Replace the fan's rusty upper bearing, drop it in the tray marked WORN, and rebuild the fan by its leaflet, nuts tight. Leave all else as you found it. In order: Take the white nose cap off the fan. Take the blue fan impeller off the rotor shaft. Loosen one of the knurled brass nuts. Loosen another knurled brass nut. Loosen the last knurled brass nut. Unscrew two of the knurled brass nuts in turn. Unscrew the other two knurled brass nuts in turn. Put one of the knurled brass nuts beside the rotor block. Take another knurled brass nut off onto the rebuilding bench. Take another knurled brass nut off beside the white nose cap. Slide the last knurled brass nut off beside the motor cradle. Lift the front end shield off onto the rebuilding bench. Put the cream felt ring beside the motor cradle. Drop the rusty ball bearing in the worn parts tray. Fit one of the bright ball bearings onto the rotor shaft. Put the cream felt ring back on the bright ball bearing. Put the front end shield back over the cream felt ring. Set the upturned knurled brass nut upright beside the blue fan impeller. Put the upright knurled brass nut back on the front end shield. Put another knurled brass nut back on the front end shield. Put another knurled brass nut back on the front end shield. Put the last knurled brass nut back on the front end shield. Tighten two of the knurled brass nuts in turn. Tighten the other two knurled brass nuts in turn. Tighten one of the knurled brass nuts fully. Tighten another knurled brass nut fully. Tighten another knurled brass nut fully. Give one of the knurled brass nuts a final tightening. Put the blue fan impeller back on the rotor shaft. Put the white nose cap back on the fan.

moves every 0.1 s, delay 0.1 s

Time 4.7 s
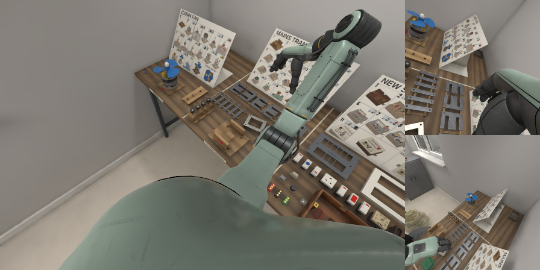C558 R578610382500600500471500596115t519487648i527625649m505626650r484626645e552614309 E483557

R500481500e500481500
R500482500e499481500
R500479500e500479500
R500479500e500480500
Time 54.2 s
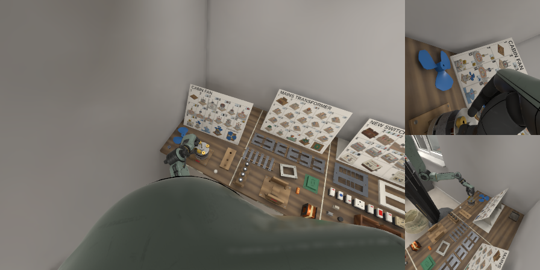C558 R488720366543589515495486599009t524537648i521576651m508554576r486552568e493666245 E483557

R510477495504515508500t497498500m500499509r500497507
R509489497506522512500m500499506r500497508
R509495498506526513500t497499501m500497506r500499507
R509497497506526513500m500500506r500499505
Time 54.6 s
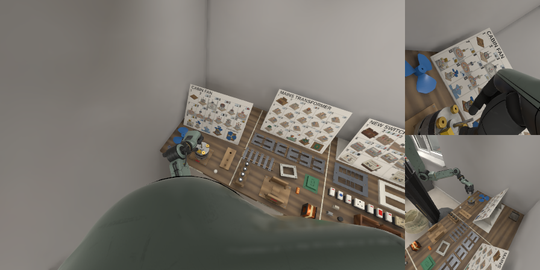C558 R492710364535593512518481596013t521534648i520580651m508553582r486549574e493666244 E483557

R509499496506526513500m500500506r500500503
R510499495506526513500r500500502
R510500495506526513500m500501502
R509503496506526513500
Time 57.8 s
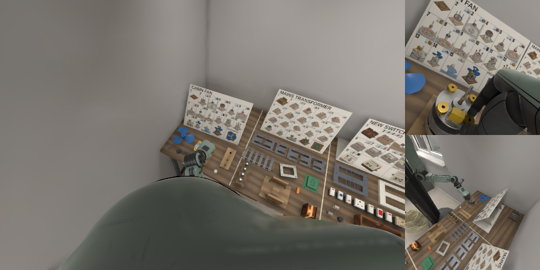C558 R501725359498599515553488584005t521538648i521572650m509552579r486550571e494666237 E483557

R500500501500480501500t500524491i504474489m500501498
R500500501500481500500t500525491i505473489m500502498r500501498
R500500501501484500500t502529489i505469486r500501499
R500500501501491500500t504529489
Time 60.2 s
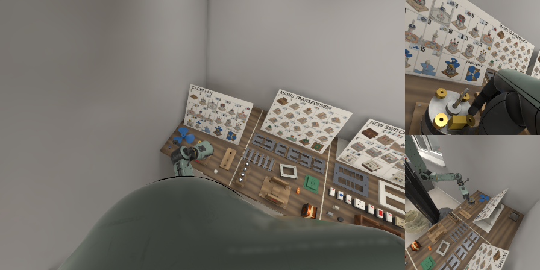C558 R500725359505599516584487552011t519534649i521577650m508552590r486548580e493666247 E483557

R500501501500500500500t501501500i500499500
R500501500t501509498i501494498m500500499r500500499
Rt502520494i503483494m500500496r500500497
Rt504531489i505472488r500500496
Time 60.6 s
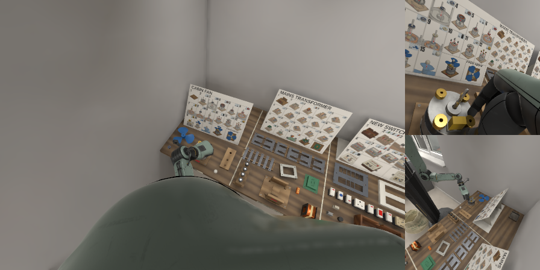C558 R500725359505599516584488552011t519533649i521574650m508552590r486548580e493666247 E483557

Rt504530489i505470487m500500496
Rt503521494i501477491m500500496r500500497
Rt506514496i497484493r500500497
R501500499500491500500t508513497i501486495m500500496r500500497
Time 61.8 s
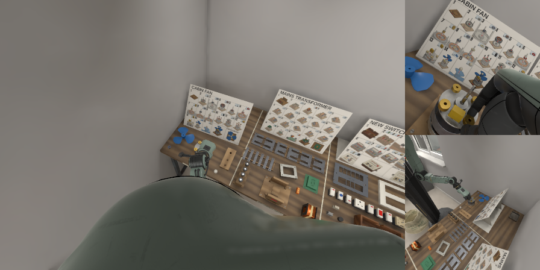C558 R501725359496599515540488591006t520538648i521572650m508553577r486551568e494666235 E483557

R501500501501482501500
R501500501501489501500
R500500500
R500500500500500500500
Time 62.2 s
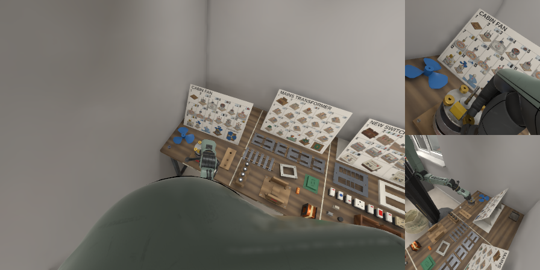C558 R501725359492599514518488598006t520539648i521572650m508554575r486552568e493666236 E483557

Rt501522492i504476490r500500499
Rt501513496i503484495
R499500500t500504499i501495499
Rt501500500i500501500r500500501
R499499500t501500500r500500501
R500497501500501500500t501500500
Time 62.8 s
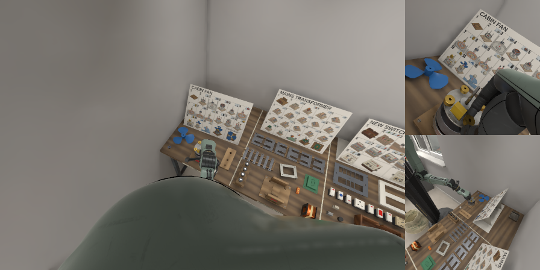C558 R501725359492599514518488598008t520537648i521574650m508554575r486552567e493666236 E483557

R501489504499504499500t500499500i500500499
R503483507498509499500t500498500i499503500
R505487513497515498500t500498499
R507494516496521498500i499504500m500500502r500499502
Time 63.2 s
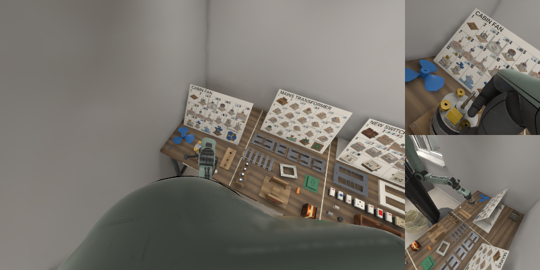C558 R501721361493599513524489596010t520535648i521575650m508554575r486552568e494666238 E483557

R508497519495524497500t500499500i500502500m500499506r500497506
R509497521494526496500m500497507r500497508
R508498519495524497500i500501500m500499508r500498508
R505503511497515498500r500499506
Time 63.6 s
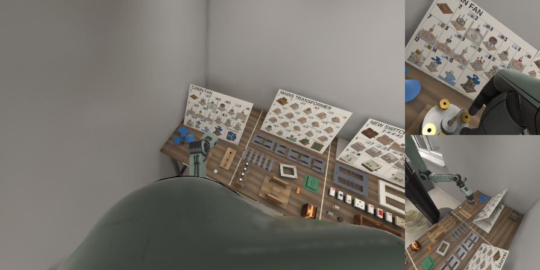C558 R505719368501600507556494583013t520533648i521579650m508552580r486549573e494665251 E483557

R502506504499506498500m500500503
R501504500500502499500m500500503r500500502
R500501499
Rm500500503
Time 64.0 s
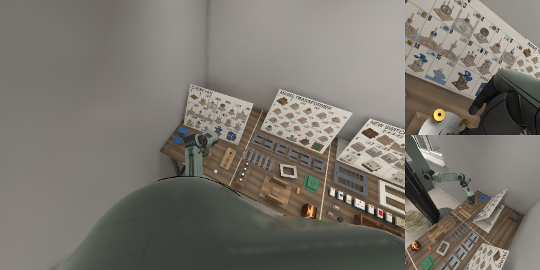C558 R507721371503600504567495574013t520533648i521579650m508551586r486548579e493665257 E483557

hold
R500502501m500501502
R500505501
R500508500
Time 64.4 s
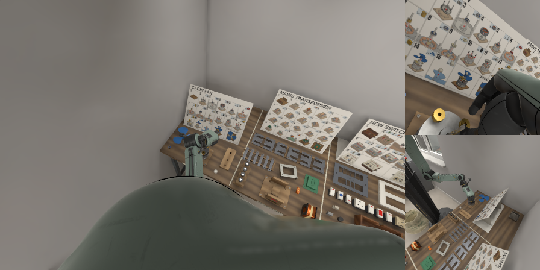C558 R507721371503600504567495574013t520533648i521579650m508552588r486549579e493665257 E483557

R499509500
R499508500i500498500
R499505501t500503501i500496500
hold
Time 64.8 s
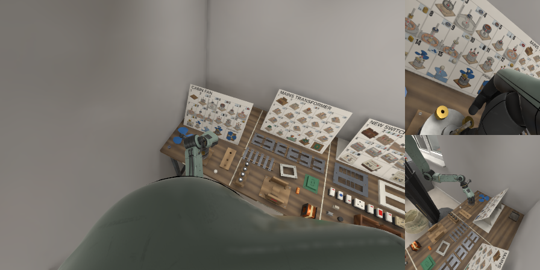C558 R507725372503600504567494574013t519534648i521579650m508552589r486549579e493665258 E483557

Ri500496500
R500502500t501504500i500496500
Rt501500500i500496500
Rt501501500i500499500
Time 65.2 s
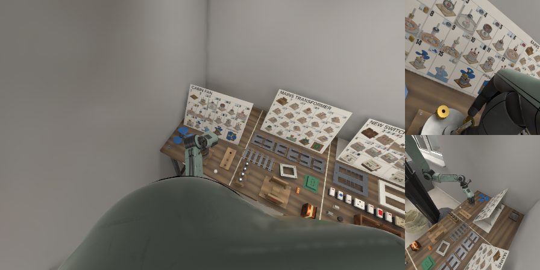C558 R506725372503600504567495574009t518536649i521575650m508552589r486549579e493665258 E483557

Rt502511497i501491497m500500499r500500499
Rt504524492i504479492m500500496r500500496
Rt505535486i506469486
R500502500500496499500m500500496r500500496
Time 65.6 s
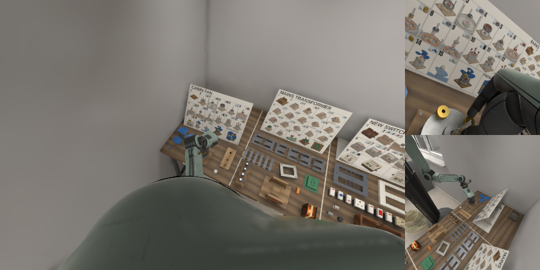C558 R506725372503600504567495574006t519538648i521572650m508553587r486549577e493665258 E483557

R501502500500485499500t504532487m500500496r500500497
R501501500500476500500m500500496r500500497
R501501500500474500500m500500496r500501497
R502501500500475500500
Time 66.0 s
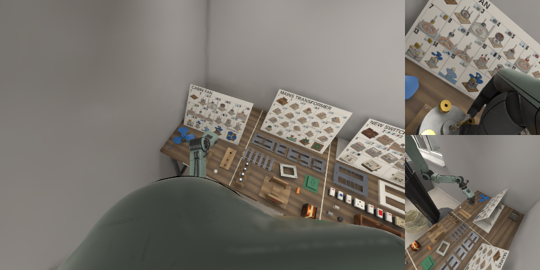C558 R507725372502600504547495588005t519539648i521572650m508553582r486549573e494665255 E483557

R502501500500476500500m500500496r500501497
R501501501501477500500
R501501501501476500500m500500497r500501497
R501501501500476500500m500501497
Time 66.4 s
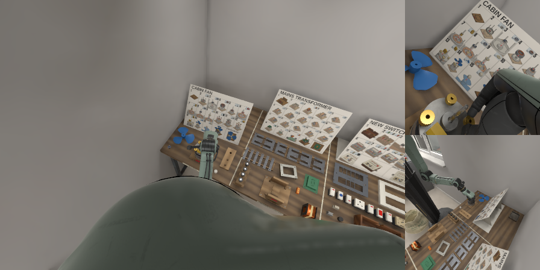C558 R507725372501600505513495599005t519539648i521572649m508553578r486550570e496665253 E483557

R501502501500476501500
R500502501500475501500r500501499
R500501501500474500500
R500501501500472500500
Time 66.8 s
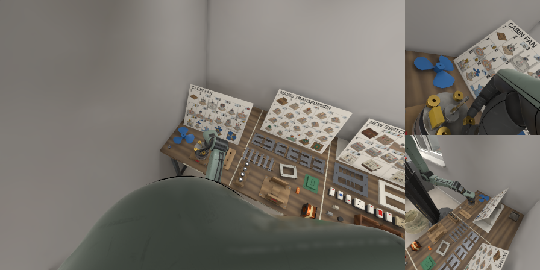C558 R506725372499600505476495597005t519539648i521572649m508554576r486551568e498665257 E483557

R500501501500471501500
R500501501500479501500
hold
hold
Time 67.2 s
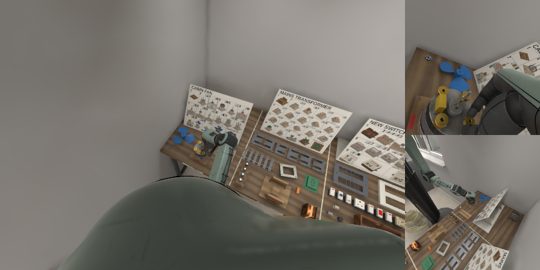C558 R506725372497600505445495583005t519539648i521572649m508554576r486552568e502663265 E483557

Rt504529489i505472488
Rt502513496i502487496
Rt501500500i499500500
Rt501499500i497501500
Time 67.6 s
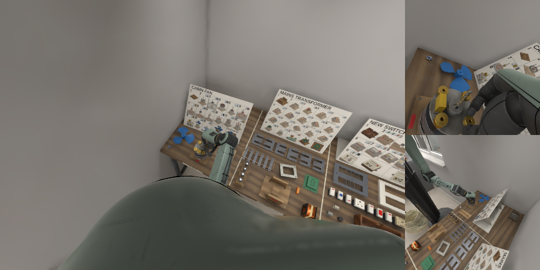C558 R506725372497600504445495583006t517538648i523572650m508554576r486552568e502663266 E483557

Ri499501500
Rt501500500i500501500
Rt501499500i499502500
Rt501497500i499504500
hold
Ri500501500
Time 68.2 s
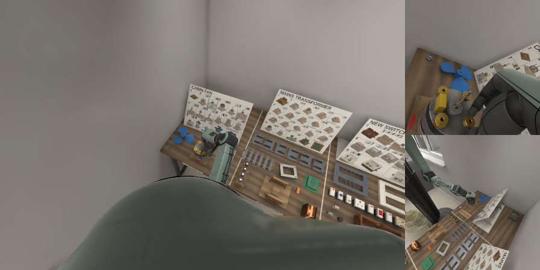C558 R506725372497600504445495583011t518535648i521576650m508554575r486552568e502663265 E483557

Rt501499500i500501500m500499505r500498504
R500499500500508500500r500497507
R500499500500520500500i500501500m500499510r500497508
R499499499500527500500i500501500m500500506r500499507
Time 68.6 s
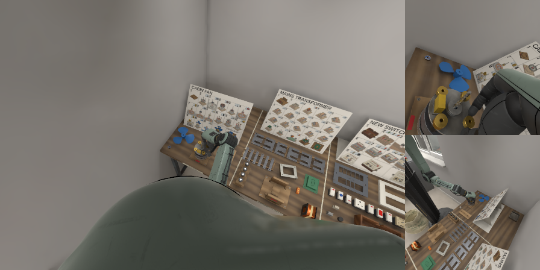C558 R506725372497600504449495586013t519533648i521578650m508553579r486550571e501663264 E483557

R499499499500527499500r500500505
R499499500501526499500m500500503
R499500501501525500500t503502501
R499500500500524500500
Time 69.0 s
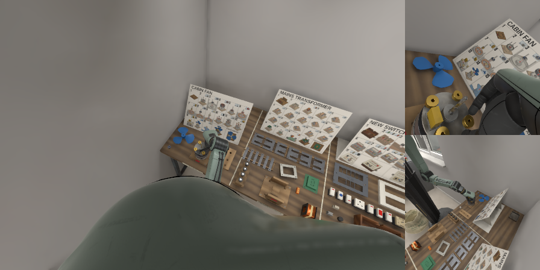C558 R507725372499600505487495599015t517532648i521579650m508552585r486548579e497665256 E483557

R499500500500524499500m499500502
R500501500500523499500t501500500
R500501500500523500500
R499501500500524500500
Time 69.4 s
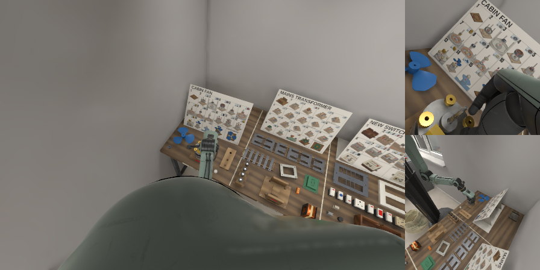C558 R507725372501600505523495597013t519534649i521579650m508552588r486549579e495665253 E483557

R499501500500524499500
R499502500500526499500m500500501
R500502500500524499500t501502500i500498500r500500501
R500502500500514499500t500505500i500496500
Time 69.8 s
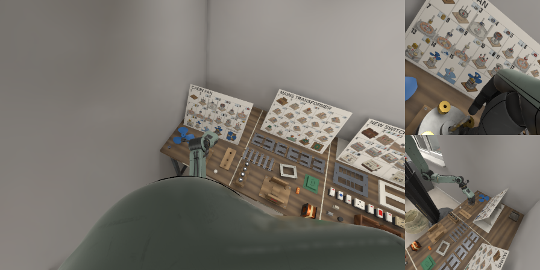C558 R507725372503600505557495582013t519534649i521579650m508552589r486549579e494665256 E483557

R499502500499505500500i500496500
R500502500499501500500t501505500i500495500
Rt501500500i500495500
Ri500495500
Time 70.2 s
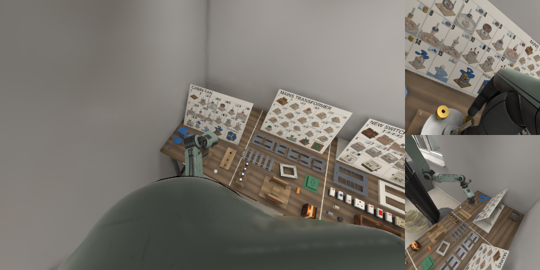C558 R507725372503600504568495573009t518536649i521575650m508552589r486549580e493665258 E483557

Rt501506499i501496499
Rt502514496i502490496m500500497r500500497
Rt503522494i503484494m500500496r500500496
Rt503522493i503483494
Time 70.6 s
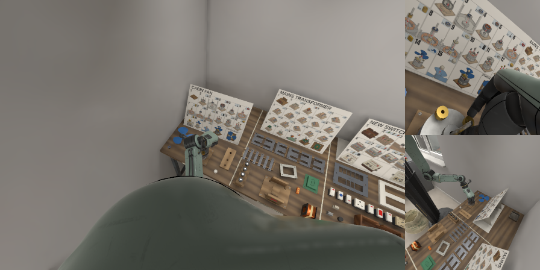C558 R507725372504600504568494573007t519536649i521573650m508552589r486549579e493665258 E483557

R500502500500497500500m500500496r500500497
R500502501500487500500t502520494m500500496r500500497
R500502501500477500500r500500497
R501502500500474500500m500500496r500501497
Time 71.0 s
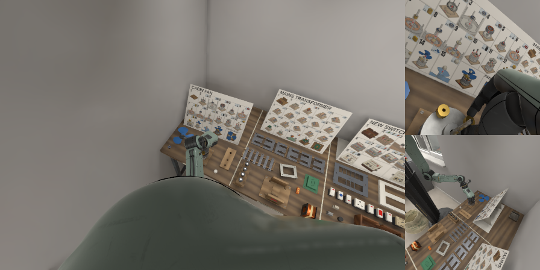C558 R506725372503600504561495579005t519538648i522573650m508552583r486549575e493665257 E483557

R501502500500475500500m500500496r500501497
R501502500500475500500
R501502500500475500500m500500497r500501497
R501502501501476500500
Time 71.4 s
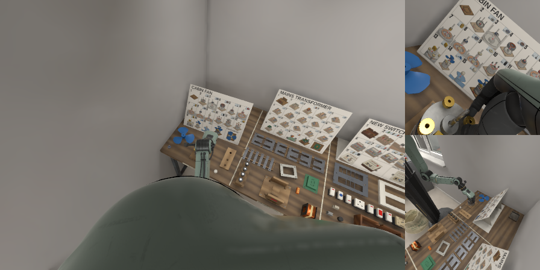C558 R506725372501600505528495596005t520539649i522573650m508552579r486550571e495665253 E483557

R501502501501476500500m500501498r500501497
R501502501500476500500
R501502501500475500500
R501502501500473501500
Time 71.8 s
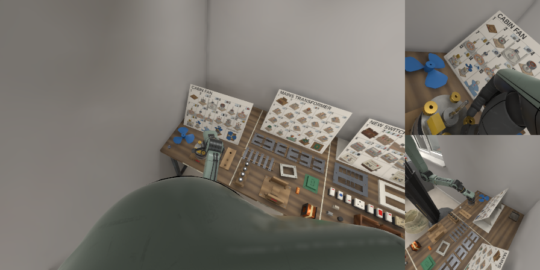C558 R506725372500600505492495600006t520539649i522573650m508553577r486551568e497665255 E483557

R501502501500472501500
R501502501500471500500
R500502501501477500500
R500502502501489501500
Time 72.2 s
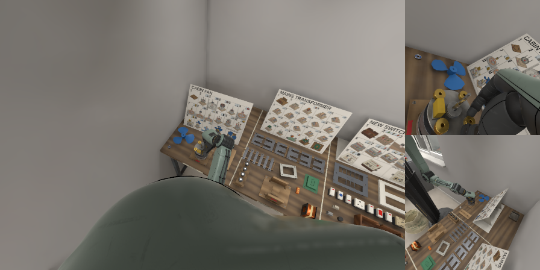C558 R506725372498600504453495588005t520539649i522573650m508553576r486551567e501663263 E483557

hold
R500502501500499500500
hold
hold
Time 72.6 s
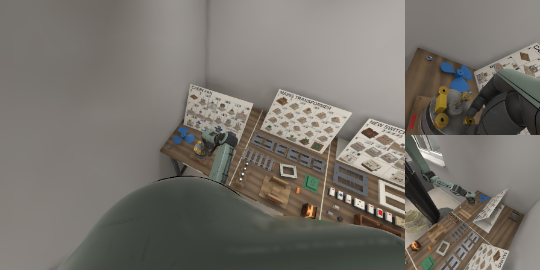C558 R506725372497600504445495583005t520539649i522573650m508553576r486551567e502663266 E483557

Rt500510497i501491497
Rt500501500i500500501
Rt500499500i500501500
hold
R500502501t500499500i500501499
Rt500499500
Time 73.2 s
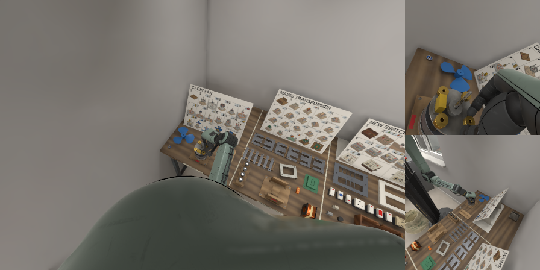C558 R506725372497600504445495583008t521537649i522574650m508553576r486551567e502663266 E483557

Rt500496500i500504500
hold
Rt500496500i500502500
Rt499498500i499501500m500499503r500499502
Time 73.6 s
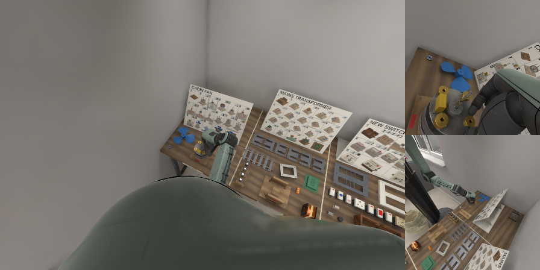C558 R506725372497600504445495583013t521533649i522578650m508553576r486551567e502663265 E483557

Rm500499504r500499503
R500499500t499500500r500499503
R500494500i500502500m500500503r500499505
R499486500500501501500i499502500m500500503r500499507
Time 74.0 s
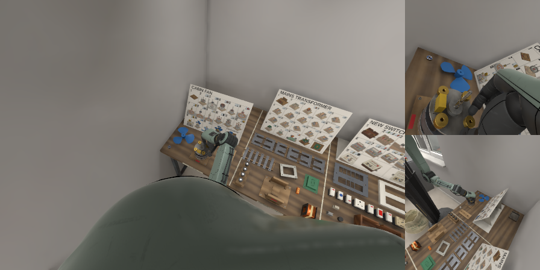C558 R506725372497600504445495583014t520532649i521579650m508552580r486550570e502663265 E483557

R498486499499504502500t500497500i499504500r500499507
R496492499498508502500t500494500i499505500m500500503r500500505
R495497499498509503500t500496500i499503500r500500503
R495498499498510503500t500495500i499505500m500500503
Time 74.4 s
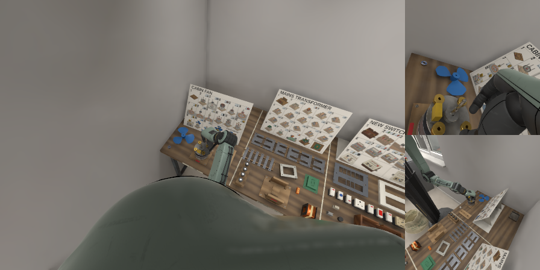C558 R505720371495600503452495588020t520529649i520583650m508552583r486549578e501663264 E483557

R495499498498510503500t500498500i499502500m500500503
R495499498498510503500t500495500i500505500
R495498498498510504500t500498500i500501500m500500503
R495498499498510504500t500495500i500504500m500500503
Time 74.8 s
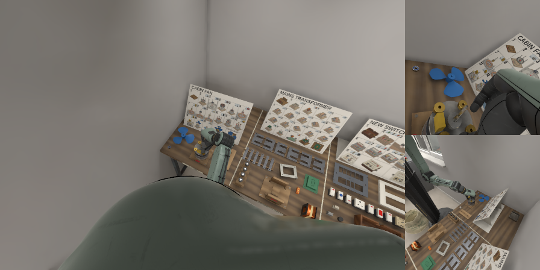C558 R503719370490599501466496594026t519525649i520588650m508552587r486549579e500664261 E483557

R495499498498510503500t500498500i500502500
R494499498498510503500t500495500i500505500
R495498498498510503500t500498500i500502500
R495498498498510503500t500495500i499504500
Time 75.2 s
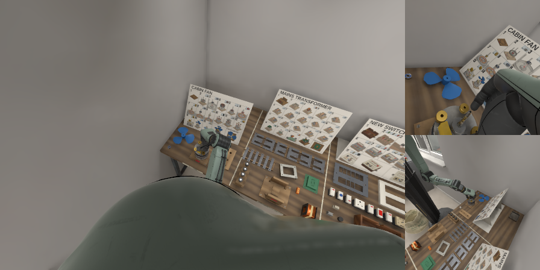C558 R500719370485599500482497598032t519521649i520592650m508552589r486549579e498664258 E483557

R495499498498510503500t500498500i499502500
R496499499499510503500t500495500i500505500
R497502499499508503500t500498500i500502500
R497507499t500495500i500504500
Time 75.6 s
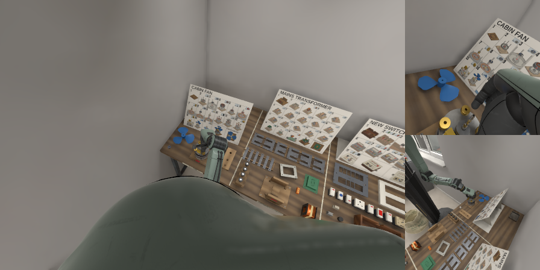C558 R498718369480598500497499600038t519517649i519596650m508552589r486549579e497665255 E483557

R498507500t500493500i500506500
R500504500500500500500t500490500i500510500
Rt500489500i500511500
Rt500489500i500511500
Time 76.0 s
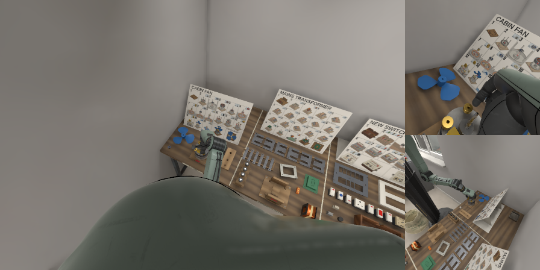C558 R497721369479598500499500600050t519509649i519604650m508552589r486549579e497665255 E483557

Rt500489500i500511500
hold
hold
R499503499
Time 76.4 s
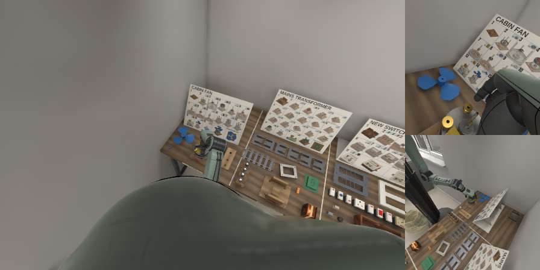C558 R498720369479598500499500600069t519496649i519616650m508552589r486549579e497665255 E483557

R499506499
R500509499500499500500
R500509500
R500508500
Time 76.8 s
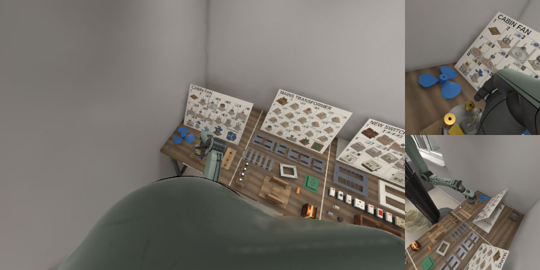C558 R497724369479598500498500600070t519496649i519617650m508552589r486549579e497665255 E483557

R500505500t500501500i500499500
Rt500505500i500496500
R500500500500498500500t500508500i500492500
R500500501500489500500t500510500i500490500
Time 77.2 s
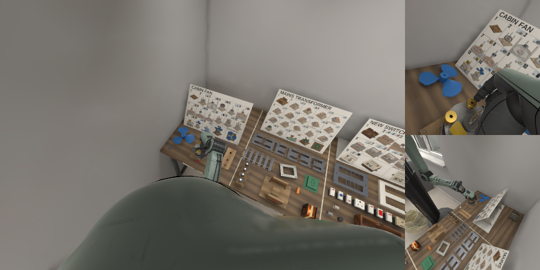C558 R497725369479598500497500600065t519499649i519614650m508552589r486549579e497665255 E483557

R501500502500480500500t500501500i501500500
R501500502500476500500t500504501i501496501m500500499r500500499
R501500502500474500500t496510501i502490502m500500496r500500496
R501499502500473500500t495517501i501485502
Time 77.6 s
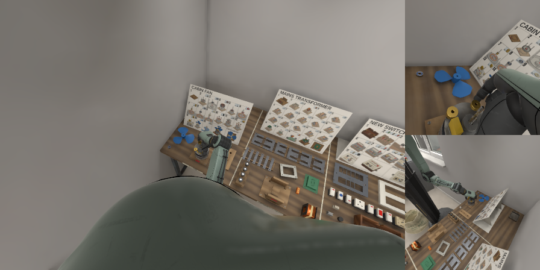C558 R497726369480598494468500595063t523500649i519612650m508552589r486549579e499664261 E483557

R501499502500475500500t496513501i501490501m500500498r500500498
R501500502500485500500t500503500i500499500m500500502r500500502
R500500501499497500500t505495500i500505499m500500503r500500503
R499500499499511500500i499506499
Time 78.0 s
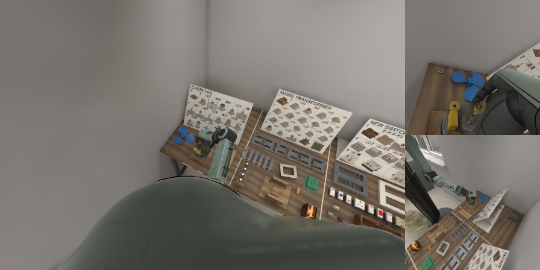C558 R498725369483598489443500582056t519505649i520607651m508552587r486548577e503661271 E483557

R499499498500521500500t503495500i499505500
R499500497500525500500t502497500i500503500
R500500498500526500500t501497500i500503500
R499500499501526500500t501498500
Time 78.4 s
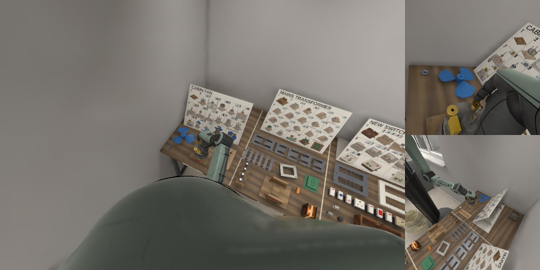C558 R498725369480598493470501595067t522497649i519614650m508552589r486549578e501663264 E483557

R499500499501524500500t497501500i500500499m500500501r500500501
R500500498500515500500t497505500i500496500
R500500499500503500500t497509500i500493500r500500501
R500500501501489500500t499510499i500495500
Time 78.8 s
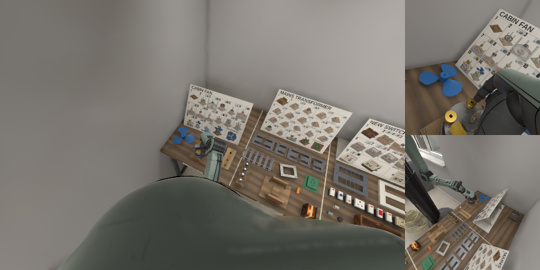C558 R498725369479598499498500600064t520499649i519613650m508552589r486549579e497665255 E483557

R501500502500479500500i500496500
R501500502500476500500t499499500
R500499502500474500500t495505501i502491501m500500497r500500497
R501499502500473500500t493513502i502485502m500500496r500500496
